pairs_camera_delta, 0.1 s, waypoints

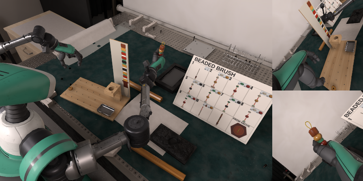R 101 -218 1141, -25 -71 66, 96 -28 6, 0, tips 53 85 79, 21 48 76, 6 40 65, -10 37 60, -28 89 109. L -340 -137 1072, 1 69 72, -93 26 -25, 56, tips 15 -11 124, 24 -82 125, 6 -82 125, -10 -40 66, -21 -39 59. Base. Camera 1706, -1 -70 -72

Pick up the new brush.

R: position x=-2 y=-10 z=-13 rotation rx=+0.3 ry=+0.0 rz=+0.0 thumb thumb_x=-3 thumb_y=+1 thumb_z=-1 index index_x=+0 index_y=-3 index_z=-3 middle middle_x=-1 middle_y=+0 middle_z=-1 ring ring_x=+0 ring_y=+1 ring_z=-2 little little_x=+0 little_y=+0 little_z=+0 | L: position x=-1 y=+0 z=+0 rotation rx=+0.1 ry=+0.1 rz=-0.1 grip=-1 thumb thumb_x=+0 thumb_y=+0 thumb_z=+0 middle middle_x=+0 middle_y=+0 middle_z=+0 ring ring_x=-1 ring_y=+0 ring_z=-1 little little_x=+0 little_y=+0 little_z=+0 | base forward=+0 left=+0 turn_left=+0.0
